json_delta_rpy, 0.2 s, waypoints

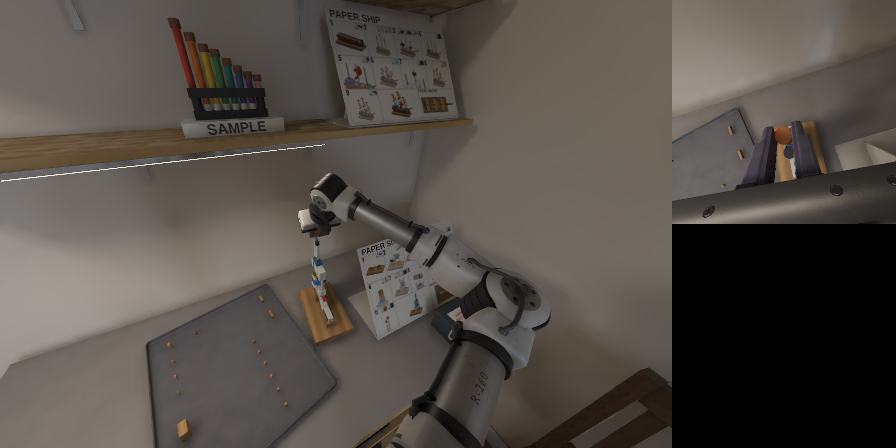R 832 62 312, 53 22 -82, 38 -93 0, 17. Base. Head 0 31. Camera 260 0 692, 85 0 -52, 0 -100 0

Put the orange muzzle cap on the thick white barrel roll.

{"arm": {"position": {"x": 0.9, "y": -0.2, "z": -2.0}, "rotation": {"roll": -0.2, "pitch": 0.3, "yaw": 0.0}, "grip": 0.29}, "head": {"pan": 0.1, "tilt": -0.1}}
